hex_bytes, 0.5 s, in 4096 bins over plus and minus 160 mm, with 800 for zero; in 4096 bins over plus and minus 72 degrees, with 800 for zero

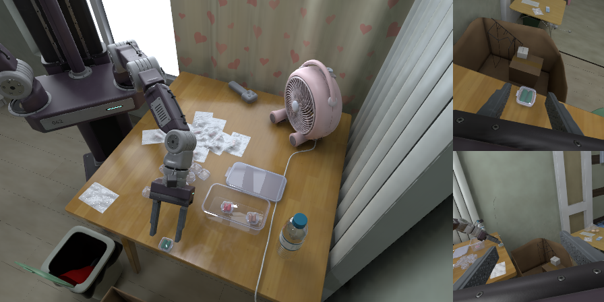R -770 555 545, 72 7 -69, -69 -3 -72, 110. L -157 759 331, -17 72 -68, -97 0 24, 62. Camera 810, 1 77 64, 100 -2 0

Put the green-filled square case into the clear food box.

7FF80180A80080080000076E7FB9477F380E80D6FA
